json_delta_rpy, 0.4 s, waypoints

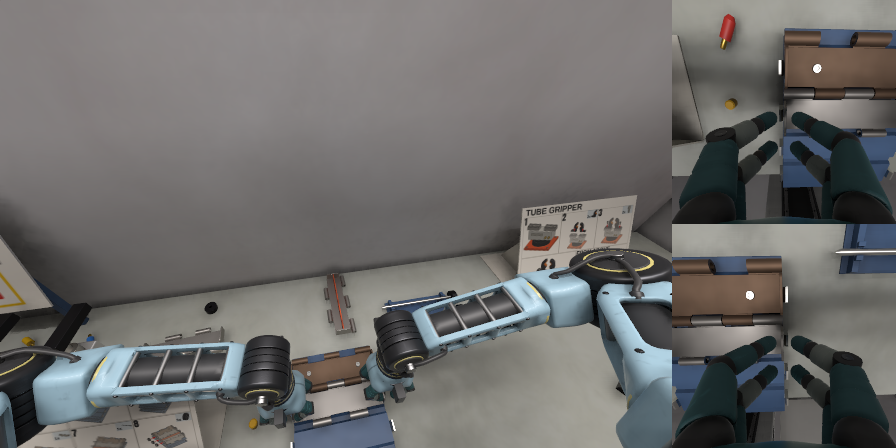R 280 -143 111, 0 -2 -100, 0 -100 2, 14, tips 19 -15 131, 19 15 131, -19 15 131, -19 -15 131. L 276 58 108, 0 -3 -100, 1 -100 3, 14, tips 19 15 131, 19 -15 131, -19 -15 131, -19 15 131. Base. Camera 137 -14 710, 74 -12 -66, -16 -99 0

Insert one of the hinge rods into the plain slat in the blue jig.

{"right": {"position": {"x": 67.7, "y": -78.9, "z": -10.5}, "rotation": {"roll": 0.1, "pitch": -0.7, "yaw": -28.4}, "thumb": {"thumb_x": 0.0, "thumb_y": -0.1, "thumb_z": 0.0}, "index": {"index_x": 0.0, "index_y": 0.1, "index_z": -0.1}, "ring": {"ring_x": 0.0, "ring_y": -0.4, "ring_z": 0.1}}, "left": {"position": {"x": 0.0, "y": -0.1, "z": 0.0}, "thumb": {"thumb_x": 0.0, "thumb_y": 0.1, "thumb_z": 0.0}, "index": {"index_x": 0.0, "index_y": -0.3, "index_z": -0.7}, "middle": {"middle_x": 0.0, "middle_y": -0.5, "middle_z": -0.7}, "ring": {"ring_x": 0.0, "ring_y": 0.4, "ring_z": -0.8}}, "base": {"forward": 0.2, "left": 0.1, "turn_left": 0.0}}
